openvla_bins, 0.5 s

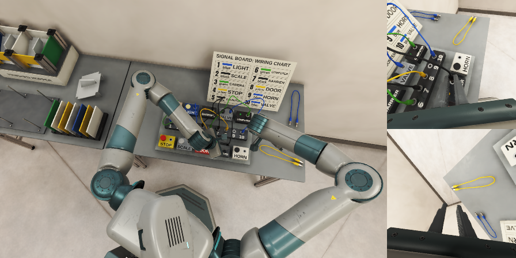R 420 75 974, 68 35 65, -38 -58 72, 28. L 165 85 1096, 55 15 82, 26 91 -34, 13. Base. Camera 1157, 0 -35 -94

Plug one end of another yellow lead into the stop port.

126 127 128 128 128 128 57 127 128 130 128 128 128 0 128 128 128
